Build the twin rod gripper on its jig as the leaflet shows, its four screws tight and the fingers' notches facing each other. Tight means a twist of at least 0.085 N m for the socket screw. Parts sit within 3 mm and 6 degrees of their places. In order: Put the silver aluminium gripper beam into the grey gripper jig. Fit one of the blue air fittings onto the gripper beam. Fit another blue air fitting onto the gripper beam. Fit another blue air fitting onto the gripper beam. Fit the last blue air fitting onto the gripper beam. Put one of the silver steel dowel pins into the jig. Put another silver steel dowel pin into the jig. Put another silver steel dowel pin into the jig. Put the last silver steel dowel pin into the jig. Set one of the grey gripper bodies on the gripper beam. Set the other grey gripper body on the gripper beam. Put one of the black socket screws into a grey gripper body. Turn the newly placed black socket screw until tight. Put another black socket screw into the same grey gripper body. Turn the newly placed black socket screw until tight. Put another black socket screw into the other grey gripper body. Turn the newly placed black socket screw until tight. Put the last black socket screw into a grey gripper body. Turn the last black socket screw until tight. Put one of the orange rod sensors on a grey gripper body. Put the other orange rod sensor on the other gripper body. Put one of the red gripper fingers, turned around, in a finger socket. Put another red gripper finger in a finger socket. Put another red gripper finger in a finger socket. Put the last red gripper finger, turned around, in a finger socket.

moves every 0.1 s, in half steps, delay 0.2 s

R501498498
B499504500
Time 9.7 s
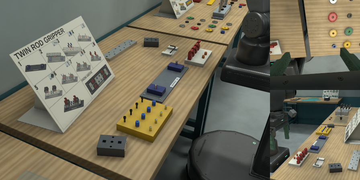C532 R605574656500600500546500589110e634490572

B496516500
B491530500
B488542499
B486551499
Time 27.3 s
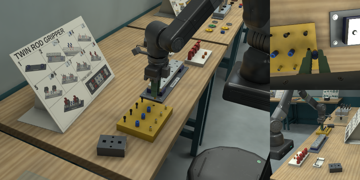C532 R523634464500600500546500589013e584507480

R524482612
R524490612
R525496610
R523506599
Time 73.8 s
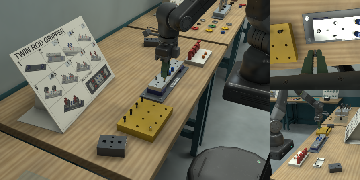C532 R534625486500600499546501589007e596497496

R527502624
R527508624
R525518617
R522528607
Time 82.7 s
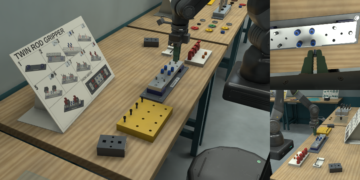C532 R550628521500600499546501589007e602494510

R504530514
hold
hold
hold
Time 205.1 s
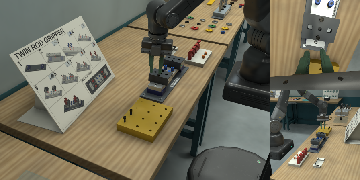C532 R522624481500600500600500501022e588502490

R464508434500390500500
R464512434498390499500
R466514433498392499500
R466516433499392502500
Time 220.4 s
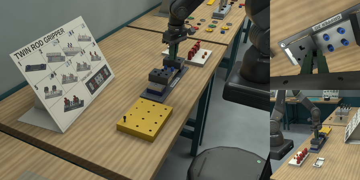C532 R546630526500600500413500450009e597496511

R502500501498616499500
R502500501498616499500
R502500501500616500500
R502500501501616498500
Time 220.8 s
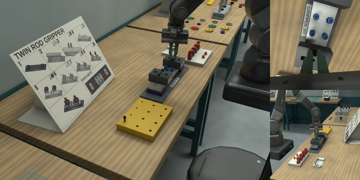C532 R546630526499600499407500536009e597496511

R502500501499616497500
R502500501500616500500
R502500501500616500500
R502500501500616500500
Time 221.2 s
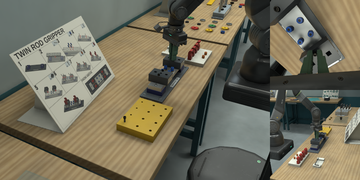C532 R546630526500600500470500595009e597496511

R502500501500616500500
R502500501500616500500
R502500501500618500500
R502500501500616500500
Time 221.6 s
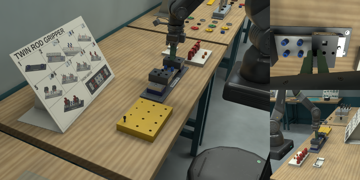C532 R546630527500600500555500583009e597496511

R502500501500616500500
R502500501500616500500
R502500501500616500500
R502500501500616500500
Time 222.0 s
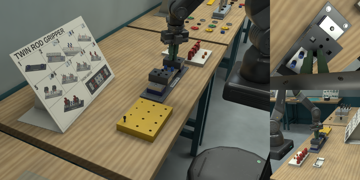C532 R546630527500600500600500509009e597496511

R502500501500616500500
R502500501500616500500
R502500501500616500500
R502500501500590500500
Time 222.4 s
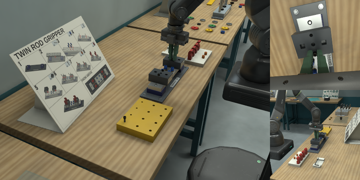C532 R546630527500600500569500428009e597496511

R500500500500542500500
R500500500500510500500
hold
hold
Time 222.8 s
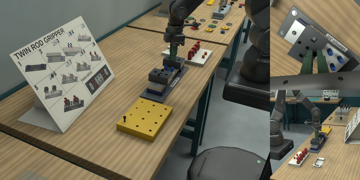C532 R546630527500600500525500403009e597496511

R502500501500500500510
R502500501500500500506
hold
hold
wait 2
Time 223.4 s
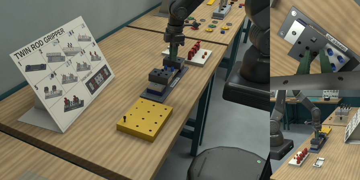C532 R546630527500600500524500403015e596496511

R500498500499474502500
R500498500499426502500
R502500501500394500500
R502500501500384500500
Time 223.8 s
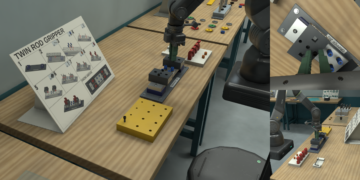C532 R545630527500600500549500413015e597496511

R502500501500384500500
R502498501500384500500
R502498501500384500500
R502500501500384500500
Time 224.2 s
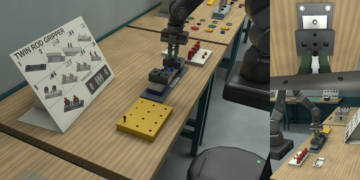C532 R546630527500600500599500483015e596496511

R502500501500384500500
R503500499500384500500
R500498500500384500500
R500498500500384500500
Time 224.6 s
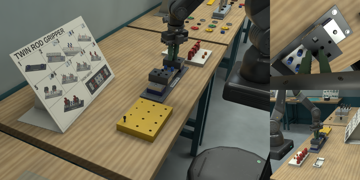C532 R546630527500600500575500566015e596496511

R502500501500384500500
R502500501499384502500
R502498501500384500500
R502498501500384500500
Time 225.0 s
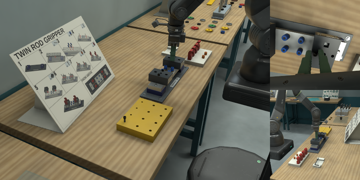C532 R546630527500600500496500600015e596496511

R502500501500384500500
R502500501500384500500
R502500501500382500500
R500498500499384502500
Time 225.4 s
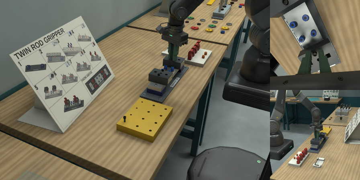C532 R546630527500600500419500559015e596496511

R500498500499384502500
R502498501500384500500
R502500501502384501500
R502500501499384502500
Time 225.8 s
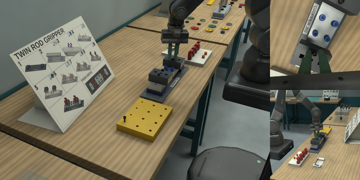C532 R546630527500600499403500474015e596496511

R503500499500384500500
R502498501500384500500
R502498501500410500500
R502498501499458502500
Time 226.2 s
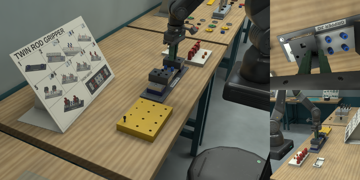C532 R546630526500600500450500414015e596496511

hold
R502500501500500500500
hold
R500500500500500500485
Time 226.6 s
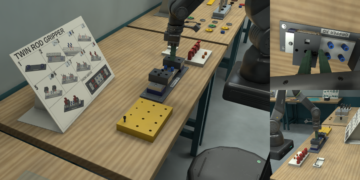C532 R546630527500600500478500403015e597496511

hold
hold
hold
hold
hold
